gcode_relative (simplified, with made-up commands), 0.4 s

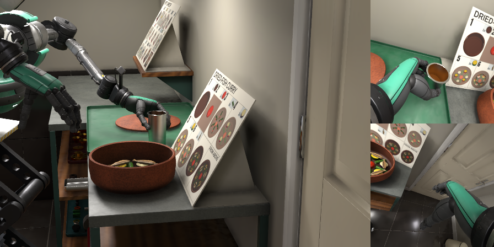R 340 -400 247, 1 0 -100, 100 0 1, 96, tips 15 -12 123, 21 106 124, 4 106 125, -13 107 122, -28 104 102. L 483 222 73, 43 -68 -59, -84 -54 1, 49, tips 16 -15 124, 21 -78 125, 4 -79 125, -13 -75 122, -28 -87 109. Base. Camera 736 -1566 582, -9 96 -27, 100 9 0

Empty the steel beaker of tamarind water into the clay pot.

T2 G91 G1 X1.1 Y-10.7 Z32.2 A0.0 B0.0 C0.0 S34.5
